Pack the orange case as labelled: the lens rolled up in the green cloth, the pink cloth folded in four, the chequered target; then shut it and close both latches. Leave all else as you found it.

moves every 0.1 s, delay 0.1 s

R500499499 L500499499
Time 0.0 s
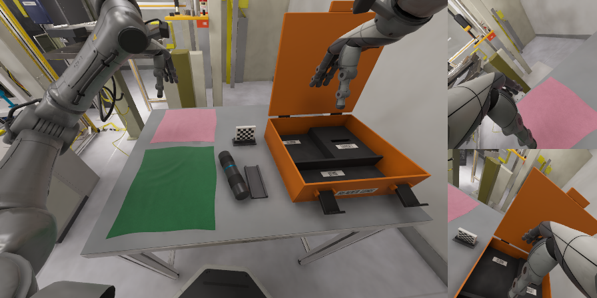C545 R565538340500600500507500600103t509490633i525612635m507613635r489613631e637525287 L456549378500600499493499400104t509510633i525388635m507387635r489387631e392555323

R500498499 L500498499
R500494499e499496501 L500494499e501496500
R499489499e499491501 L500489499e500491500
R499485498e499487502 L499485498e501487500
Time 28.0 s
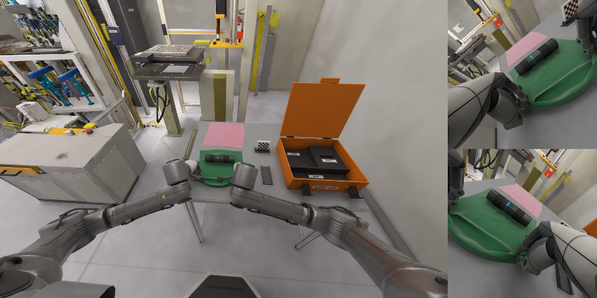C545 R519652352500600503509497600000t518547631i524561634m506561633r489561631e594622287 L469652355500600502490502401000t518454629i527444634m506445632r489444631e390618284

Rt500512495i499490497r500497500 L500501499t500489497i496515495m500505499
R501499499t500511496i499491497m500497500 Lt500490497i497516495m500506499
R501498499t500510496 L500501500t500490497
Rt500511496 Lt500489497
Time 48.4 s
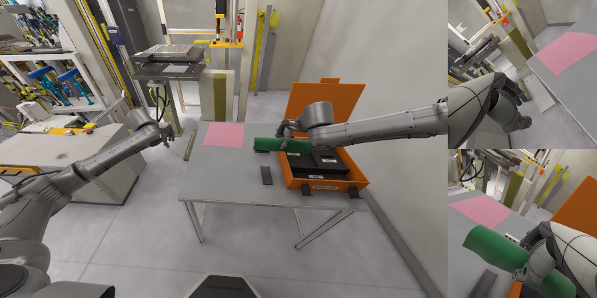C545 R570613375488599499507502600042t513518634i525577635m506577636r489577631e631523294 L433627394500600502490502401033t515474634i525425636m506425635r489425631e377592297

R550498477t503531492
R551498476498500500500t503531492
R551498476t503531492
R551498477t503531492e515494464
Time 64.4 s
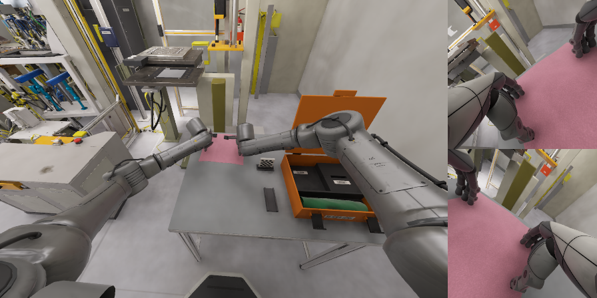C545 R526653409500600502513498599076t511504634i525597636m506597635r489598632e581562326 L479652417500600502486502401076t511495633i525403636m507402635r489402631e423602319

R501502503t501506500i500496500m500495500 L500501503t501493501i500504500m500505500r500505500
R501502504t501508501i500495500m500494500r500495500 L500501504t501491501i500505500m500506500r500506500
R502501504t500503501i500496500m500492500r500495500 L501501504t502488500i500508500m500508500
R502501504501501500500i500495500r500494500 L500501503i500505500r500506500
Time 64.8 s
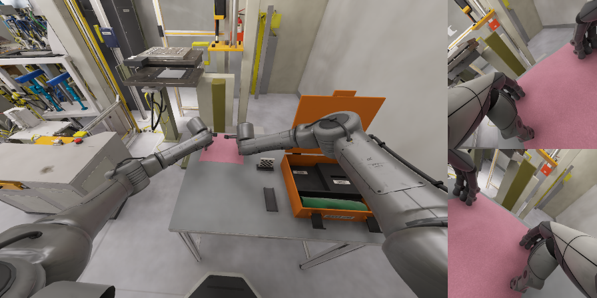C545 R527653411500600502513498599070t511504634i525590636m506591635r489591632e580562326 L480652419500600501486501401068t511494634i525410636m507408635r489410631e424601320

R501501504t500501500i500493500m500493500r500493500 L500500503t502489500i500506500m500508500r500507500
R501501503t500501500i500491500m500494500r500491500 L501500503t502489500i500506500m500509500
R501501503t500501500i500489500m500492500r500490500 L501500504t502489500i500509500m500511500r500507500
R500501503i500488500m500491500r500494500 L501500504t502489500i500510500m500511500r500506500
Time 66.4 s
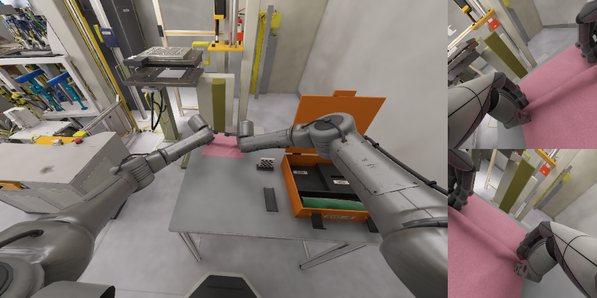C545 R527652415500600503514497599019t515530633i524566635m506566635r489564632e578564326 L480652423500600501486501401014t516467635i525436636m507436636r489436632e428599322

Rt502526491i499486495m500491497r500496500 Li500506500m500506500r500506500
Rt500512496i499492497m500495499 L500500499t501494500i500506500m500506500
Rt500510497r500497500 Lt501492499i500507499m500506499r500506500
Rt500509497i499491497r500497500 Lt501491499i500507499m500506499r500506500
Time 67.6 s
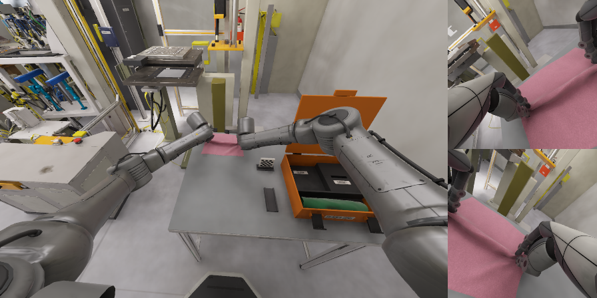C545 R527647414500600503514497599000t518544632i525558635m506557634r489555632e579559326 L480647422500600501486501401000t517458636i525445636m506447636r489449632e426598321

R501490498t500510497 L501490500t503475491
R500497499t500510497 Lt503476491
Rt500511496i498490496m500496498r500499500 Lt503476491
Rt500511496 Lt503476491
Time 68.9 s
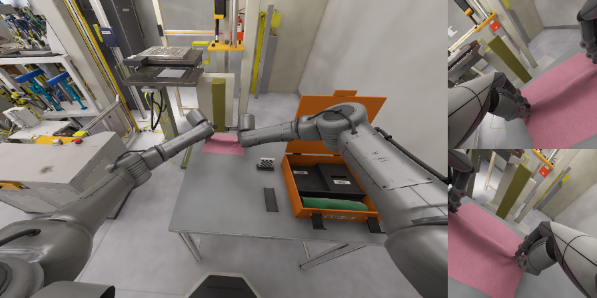C545 R527644414500600503514497599000t518544632i524558635m506556635r489552632e580556326 L480644423500600501486501401000t517458636i525445636m506447636r489449632e426596323

R498483497t500511496e498488501 L497482496t503476491
R497475496t500511496 L497474495t503476491
R498470496t500511496 L497470494t503476491e492487505
R498468497t500511496 L498469494t503476491
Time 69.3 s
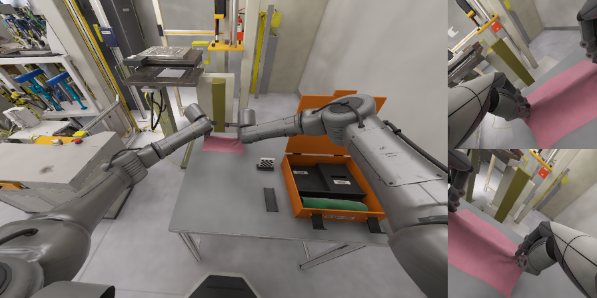C545 R527636413500600503514497599000t518544632i524558635m506556635r489552632e581551326 L479636421500600502486502401000t517458636i525445636m506447636r489449632e423595323

R499468497t500511496 L497468494t503476491
R498472496t500511496 L497471494t503476491
R497476497t500511496 L498476494t503475491
R497486497t500511496e494490501 L499485496t503476491
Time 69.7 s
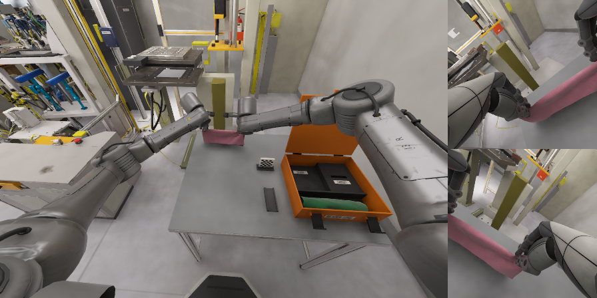C545 R526623413500600503514497599000t518544632i524558635m506556635r489552632e583542326 L478623419500600502486502401000t517458636i525445636m506447636r489449632e418589324

Rt500511496e494495501 L499493498t503476491
R500499499t500511496 Lt503476491
Rt500511496 Lt503476491
Rt500511496 Lt503476491
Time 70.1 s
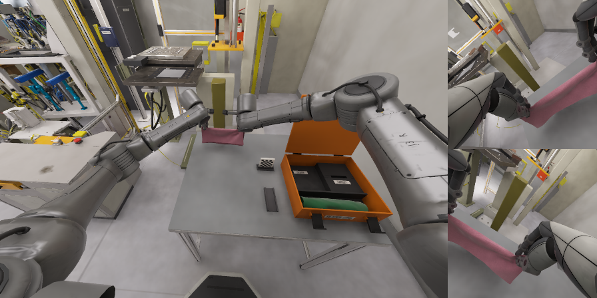C545 R525621412500600503514497599000t518544632i524558635m506556635r489552632e583539326 L477621419500600501486501401000t517458636i525445636m506447636r489449632e418588325

Rt500511496 Lt503476491
Rt500511496 Lt503476491
Rt500511496 Lt503476491
Rt500511496 Lt503476491
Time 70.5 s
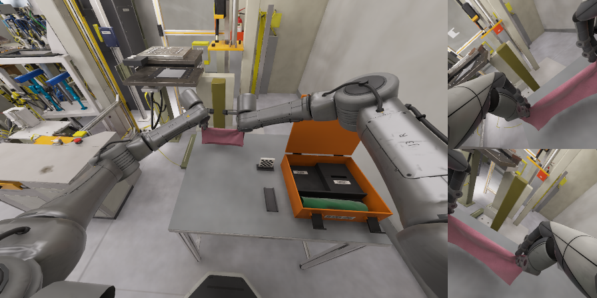C545 R525621412500600503514497599000t518544632i524558635m506556635r489552632e583539326 L477621419500600501486501401000t517458636i525445636m506447636r489449632e418588325

Rt500511496 Lt503476491
Rt500511496 Lt503476491
Rt500511496 Lt503476491
Rt500511496 Lt503476491
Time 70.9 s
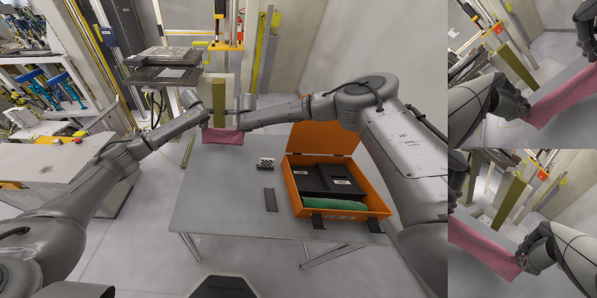C545 R525621412500600503514497599000t518544632i524558635m506556635r489552632e583539326 L477621419500600501486501401000t517458636i525445636m506447636r489449632e418588325

Rt500511496 Lt503476491
Rt500511496 Lt503476491
Rt500511496 Lt503476491
Rt500511496 Lt503476491
Rt500511496 Lt503476491
Rt500511496 Lt503476491
Rt500511496 Lt503476491
Rt500511496 Lt503476491
Rt500511496 Lt503476491
Rt500511496 Lt503476491
Rt500511496 Lt503476491
Rt500511496 Lt503476491
Rt500511496 Lt503476491
Rt500511496 Lt503476491
Rt500511496 Lt503476491
R500500496t500511496 L500500496t503476491
R497503487502500499500t500511496 L497503487503500500500t503476491
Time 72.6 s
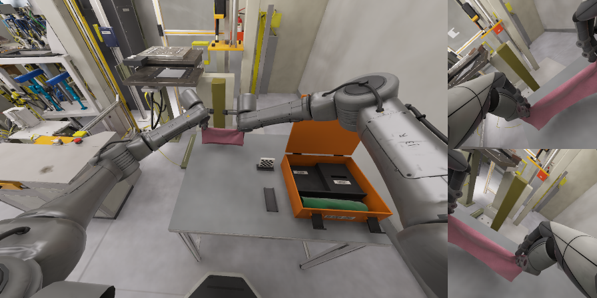C545 R525621412500600503514497599000t518544632i524558635m506556635r489552632e583539326 L477621419500600501486501401000t517458636i525445636m506447636r489449632e418588325

R493506476505500499500t500511496 L494507476505500499500t503476491
R490509467507500499500t500511496 L491512467506500499500t503476491
R489513462507500499500t500511496 L488516463507500499500t503476491
R489517462508500499500t500511496e505516499 L489519462508501499500t503475491e472525469
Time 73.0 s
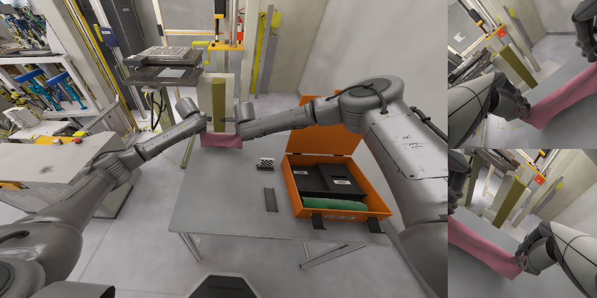C545 R522623404501600509514490599000t518544632i524558635m506556635r489552632e587541325 L475624410501600508486508401000t517458636i525445636m506447636r489449632e410595318

R492521464509500499500t500511496e502519500 L490521464509501499500t503475491
R495524465510500499500t500511496 L491523466510500499500t503476491
R497527464510500498500t500511496 L494524466511500498500t503475491
R496526464511500498500t500511496e496532499 L497523467511500498500t503475491
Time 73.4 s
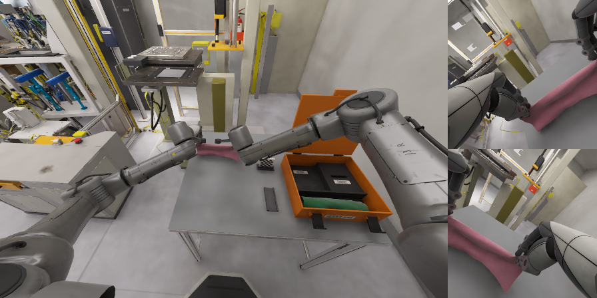C545 R519631389503597523514476596000t518544632i524558635m506556635r489552632e589548325 L470632395503597522486522404000t517458636i525445636m506447636r489449632e398607303

R496525465511500499500t500510496e493530499 L497522467510500499500t503475491
R496523467510500499500t500510496 L497521468510500499500t503476491
R496522470509500499500t500511496 L498520471509500499500t503476491
R496518474507500499500t500511496 L498518473508500499500t503475491
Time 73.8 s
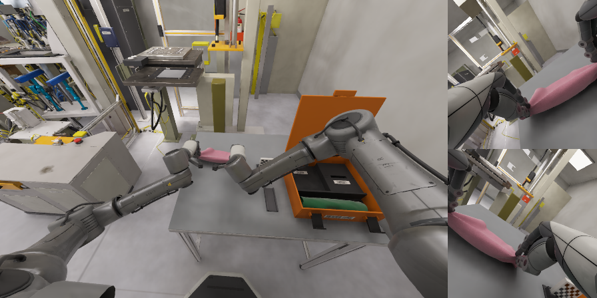C545 R516642375505592539513461591000t518544632i524558635m506556635r489552632e587562324 L468642382505593538487538408000t517458636i525445636m506447636r489449632e393619286

R497514477506500499500t500511496e489520498 L499515475507500499500t503475491e497514470
R497512477506500499500t500511496e489517499 L499513477506500499500t503476491e497511474
R498510480505500499500t500510496 L498510480504500499500t503476491m500506497e499510477
R499504487t500504498i499496498m500501499r500505500 L499505487502500500500t502485494i498506497m500500498r500495500
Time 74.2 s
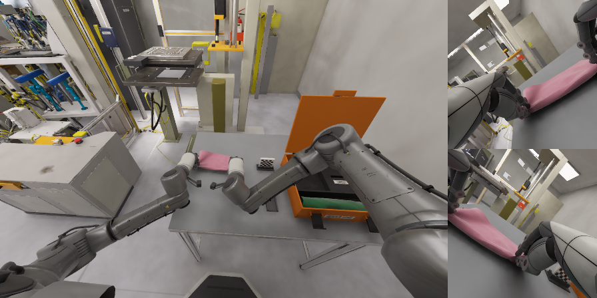C545 R515649365506587548512451586000t518544632i524558635m506556635r489552632e584572323 L467648372507588547488548413000t517458636i525445636m506447636r489449632e392626272

R500498494t499499501i500500499m501503500r500508500 L500500493t501490497i499504499m500501499r500497500
R501497495t498491502i500507500m501509501r500509500 L499497493t500498499i500494501m500495500r500494500
R501497492t498487502i500512500m500513501r500512500 L498496490t500502498i500489501m500491500r500492500
R500496485t498486501i500513501m500512501r500512500 L498495485t499506498i499486500m500487500r500492499
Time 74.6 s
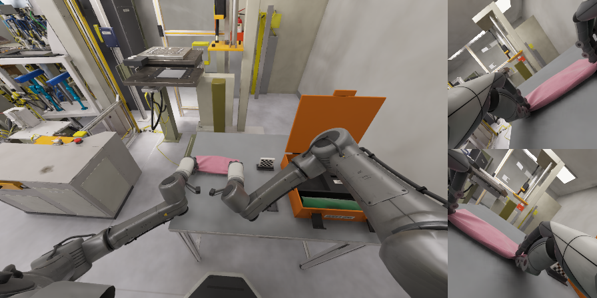C545 R514649361506586550512450586002t517542633i524560635m507560635r489560631e583574323 L467649368507587549488549414000t517459636i525445636m506445635r489445632e391628267

R499494481t499492500m500507500r500510500 L497494482t498511499i500488498m500489500r500491499
R498489482i500503500r500505500e498498501 L498492485t498511500i500490498m500490500r500490500
R498483485500499499500t500501500i501500500r500501500e499491503 L499491490i500495499r500491501
R501481491498493498500t500497500i500503500m500503500r500503500e507480503 L499489491i500498500m500497500
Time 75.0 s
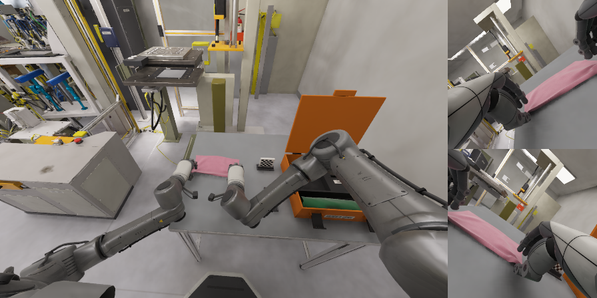C545 R513646355506586550512450585027t515529634i524573636m507572635r489572631e583575323 L465647362507587549488549414021t516468634i525430635m506431635r489433631e389627263

R503482497496487497500t499494500i500506500m500507500r500507500e516467504 L498486490t500501500
R504486502494480496500t498490500i500509500m500509500r500510500 L496485490
R504490506493475495500i500507500m500508500r500508500 L492486493499500500500
R505492510492472494500m500504500e528452495 L487485498496500501500e484483510
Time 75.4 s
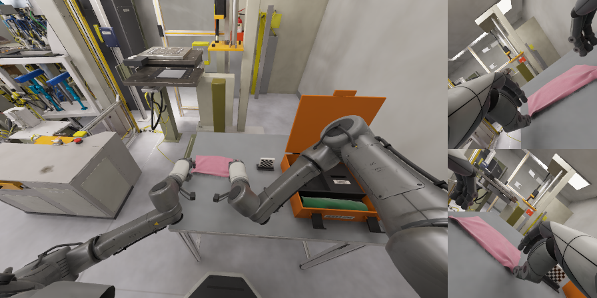C545 R514640353501589546493454589039t514523634i525579635m507579635r489579632e589562324 L464641358507587549488549414027t515471634i525428635m506428635r489428632e386626261

R505492511492472494500i500502500e529456492 L483486501492500501500
R504492512491472495500e534470486 L479487504491500501500
R505493512491472495500e529475486 L476486505491500502500
R506492513492472495500e522477488 L475486506491500502500
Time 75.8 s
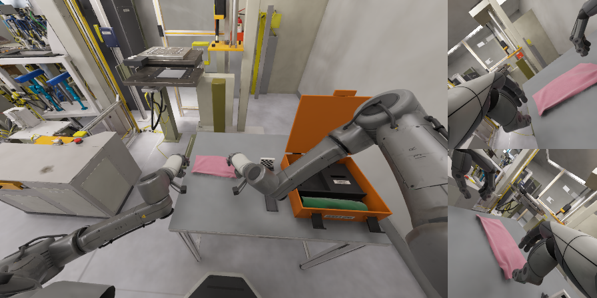C545 R515637357494594534453467582048t513519634i525583636m507583635r489584632e601545321 L456636358506591540487541410027t515471634i525428635m506428635r489428632e378617266

R505492513492472495500e515481491 L474486506491500501500
R505492514492472495500e511488493 L474487506491500501500
R505492514491472495500e506495496 L476487506492500501500
R505492513491472495500e501503500 L479487505493500501500
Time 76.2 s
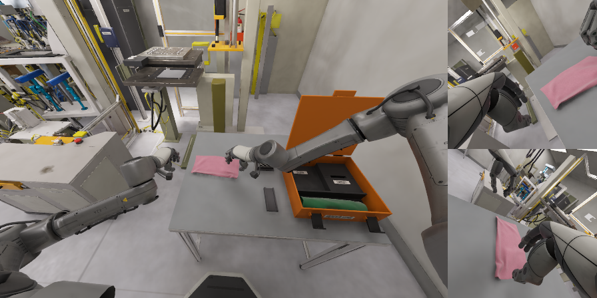C545 R516635362491598519421481558048t513519634i525583636m507583635r489584632e607537317 L445631361504596527486528405027t515471634i525428635m506428635r489428632e368603270

R505493511492474495500 L482488503494500501500
R504495509493478496500 L487492501495500501500
R502495507495483497500 L491495501497500501500
R502497504497491498500 L496497500
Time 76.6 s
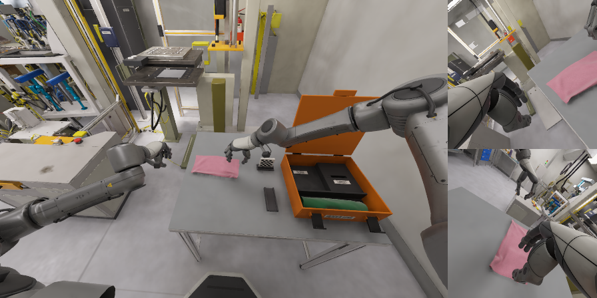C545 R518632366494600504403493525048t513519634i525583636m507583635r489584632e605538318 L437627362503598518486518403027t515471634i525428635m506428635r489428632e362593272

hold
hold
hold
hold
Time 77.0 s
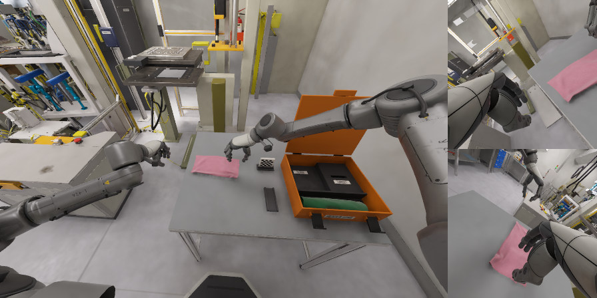C545 R518632367495600501402495517048t513519634i525583636m507583635r489584632e604538319 L435626362502599517486517403027t515471634i525428635m506428635r489428632e362591272

hold
L500499499
hold
R501500499
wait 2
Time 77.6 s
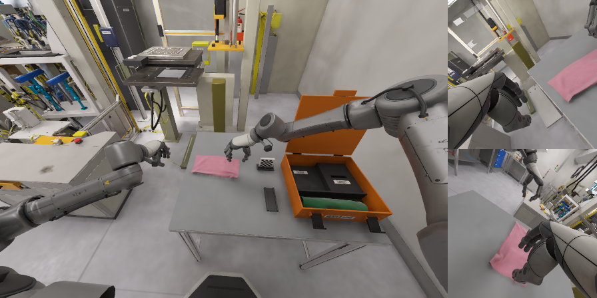C545 R518632367495600501402495517048t513519634i525583636m507583635r489584632e604538319 L435626362502599517486517403027t515471634i525428635m506428635r489428632e362591272

R500508503
R500518507
R500525507
R500527506
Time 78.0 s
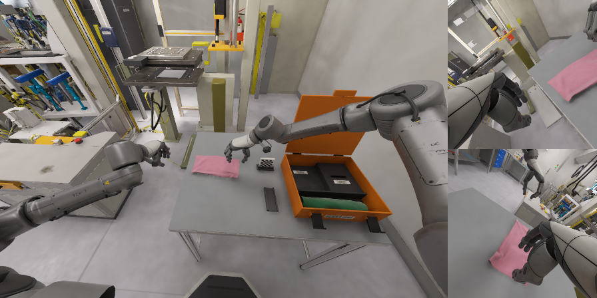C545 R518636369495600501402495517048t513519634i525583636m507583635r489584632e602542320 L435626362502599517486517403027t515471634i525428635m506428635r489428632e362591272

R499523503
R498517500
R500509499501500500500
hold
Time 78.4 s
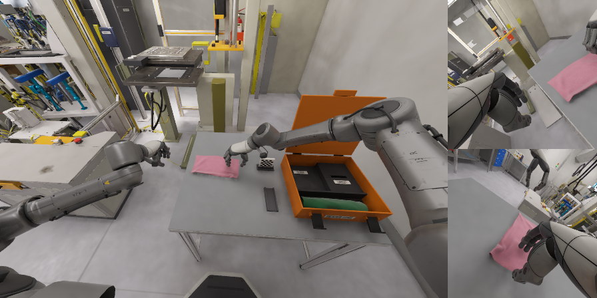C545 R518647371495600501402495517048t513519634i525583636m507583635r489584632e600551321 L435626362502599517486517403027t515471634i525428635m506428635r489428632e362591272

hold
hold
R501505498
R501510498
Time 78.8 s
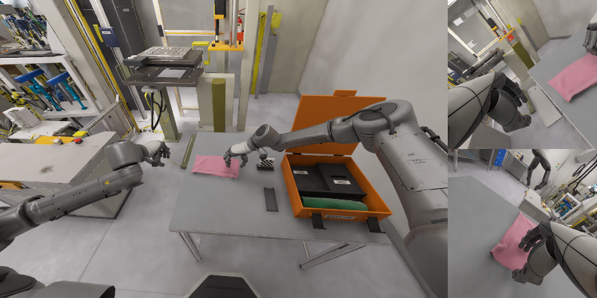C545 R518648371495600501402495517048t513519634i525583636m507583635r489584632e600552321 L435626362502599517486517403027t515471634i525428635m506428635r489428632e362591272

R501512498
R500510499
R496506499500499500500
R493504500t500503500i500498500m500498500r500498500
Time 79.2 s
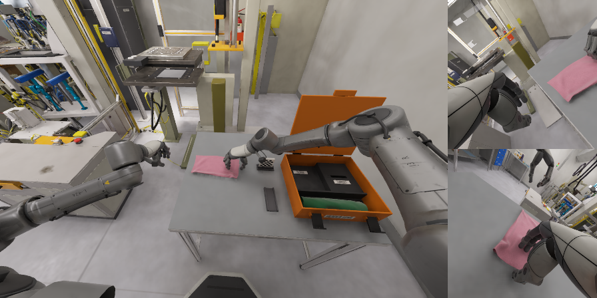C545 R517652371496600501402495517049t513518634i525583636m507583635r489584632e599556321 L435626362502598517486517403027t515471634i525428635m506428635r489428632e362591272

R492504501t501508500i500495500m500495500r500494500
R493504501t502514500i500491500m500492500r500491500
R494504501t502514500i500490500m500490500r500490500
R494503501i500489500m500490500r500490500
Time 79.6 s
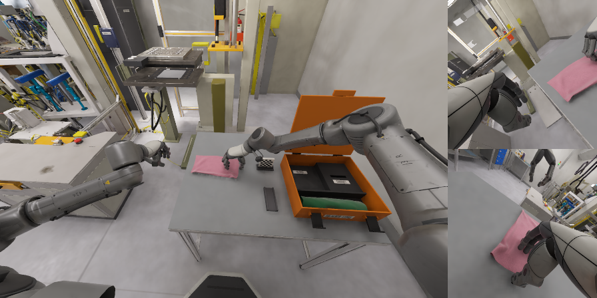C545 R515652372497600501401497517048t512511635i525576636m507576635r489576632e596555323 L435626363502598517486517403027t515471634i525428635m506428635r489428632e362591273

R493504500i500494500m500490500r500494500
R493504500t502515499i500494500m500495500r500494500
R493504500i500496500m500496500r500496500
R494504499t503518499
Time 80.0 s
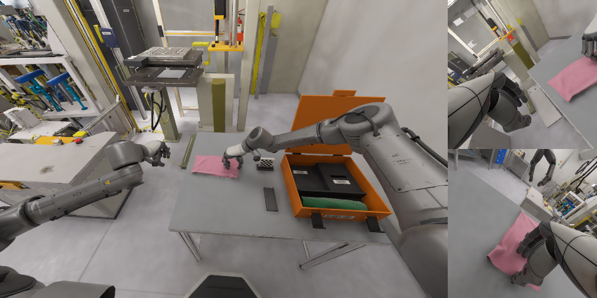C545 R513652373497600501401497517037t512512635i525566636m507566635r489567632e594555324 L435626363502598517486517403027t515471634i525428635m506428635r489428632e362591273

R496504499t503519499
Rt504521499
Rt504522499
Rt503518499i500499500r500499500
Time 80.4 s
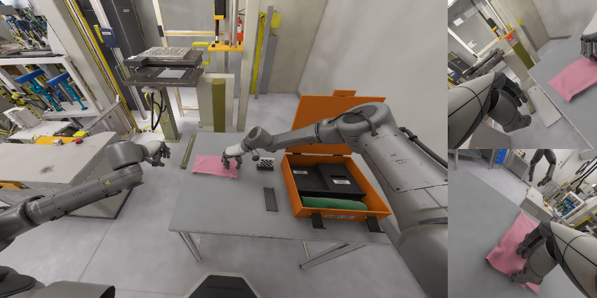C545 R512652373497600501401497516033t513515635i525564636m507564635r489565632e593555324 L435626363502598517486517403027t515471634i525428635m506428635r489428632e362591273

Rt503527495i499489497m500494498r500495500
Rt505542488i497481493m499489496r500492500
Rt507551481i496478490m499487495r500492500
Rt503530486i498486493r500494500
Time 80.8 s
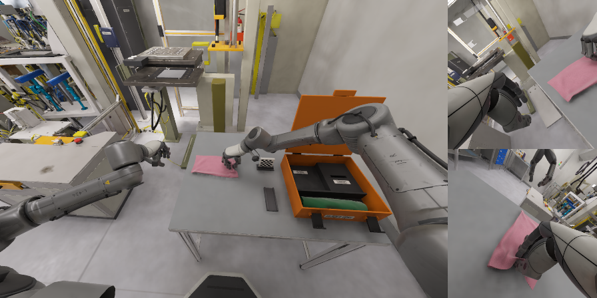C545 R511652373497600501401497516000t517539632i523553632m506557633r489559632e593556324 L435626363502599517486517403027t515471634i525428635m506428635r489428632e362591272

Rt502523490i497489495m500494498
R501501498t501519493i498490497m500495499r500497499
R501500498t501517494i501490497
Rt501516494m500495499r500497500
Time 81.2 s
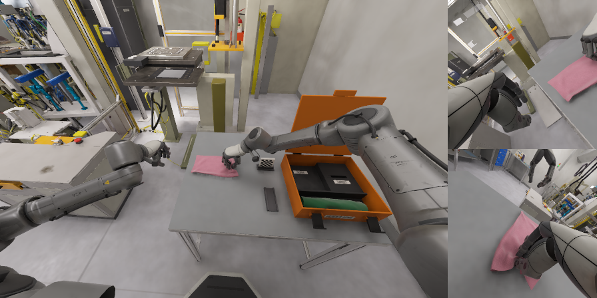C545 R511652372496600501401495516000t517539632i524554634m506555633r489554631e594557323 L435626362502599517486517403027t515471634i525428635m506428635r489428632e362591272

R501500499t501516495i498491497m500494499
R501499499t501516495
Rt501516495
Rt501516495i498491497m500494498
R501494499t501516495
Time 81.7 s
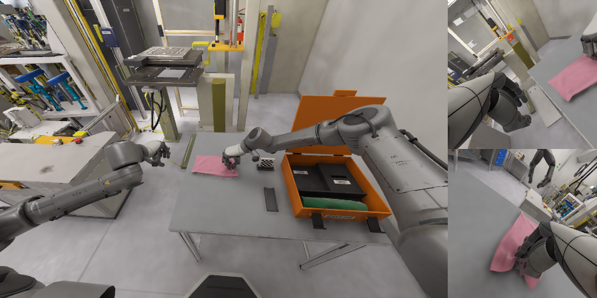C545 R511652372495600501401495516000t517538633i524553634m506554635r489551632e594556323 L435626362502599517486517403027t515471634i525428635m506428635r489428632e362591272

R499486499t501516495
R497480500t502517495m499494498
R497477499t502517494i498491496
R497476500t502517494
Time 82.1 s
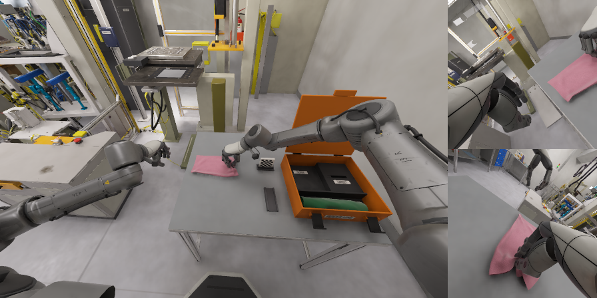C545 R510647372495600501401495516000t516538634i524552635m507553635r489551632e594552323 L435626362502599517486517403027t515471634i525428635m506428635r489428632e362591272

R498478500t502517494i498490496
R499485501t502517494
R500493500t502517494m500494497
Rt502518494
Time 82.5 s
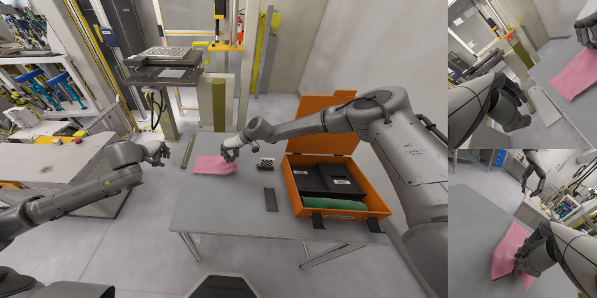C545 R509639373496600501401495516000t516538634i524552635m506553635r489551632e594545324 L435626362502599517486517403027t515471634i525428635m506428635r489428632e362591272

Rt502518494m499494497
Rt502518494
Rt502518494
Rt502518494
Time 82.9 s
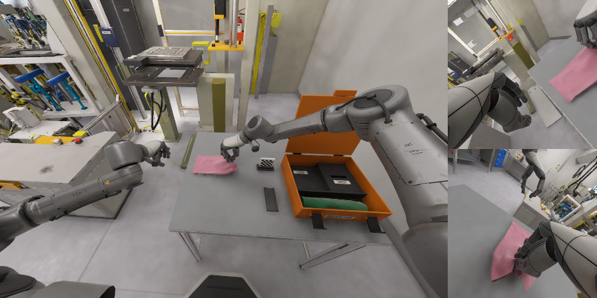C545 R509638373495600501401495516000t516537634i524551635m506553635r489551632e593545324 L435626362502599517486517403027t515471634i525428635m506428635r489428632e362591272

Rt502518494
R500497499t502518494
R497488499t502518494
R494477500500500499500t502518494
R490467500t502518494
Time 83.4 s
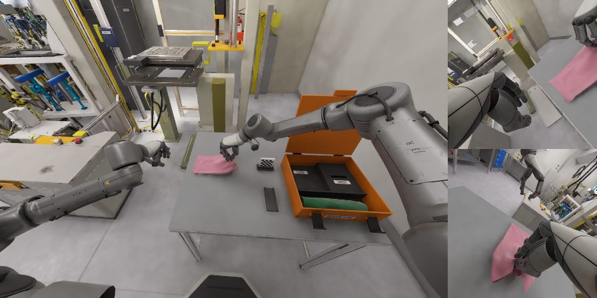C545 R507635373496600501401495516000t516537634i524551635m506552635r489551632e593543323 L435626362502599517486517403027t515471634i525428635m506428635r489428632e362591272

R488461500500500498500t502518494
R488458502499500498500t502518494
R489458502t502518494
R492458499500500499500t502518494
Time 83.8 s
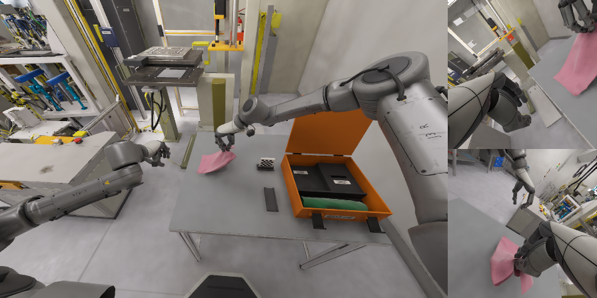C545 R502618374498600500401498516000t516537634i524551635m506552635r489551632e588530324 L435626362502599517486517403027t515471634i525428635m506428635r489428632e362591272

R495457496500500499500t502518494
R500455494t502518494
R504454492t502518494
R509455489t502518494
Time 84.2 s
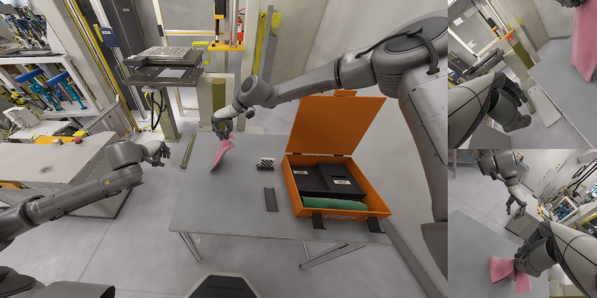C545 R501599373499600501401499516000t516537634i524552635m506552635r489551632e587515321 L436626362502599517486517403027t515471634i525428635m506428635r489428632e362591272

R516458489t502518494
R528464488t502518494
R539472489499499499500t502518494
R548482489499498500500t502518494
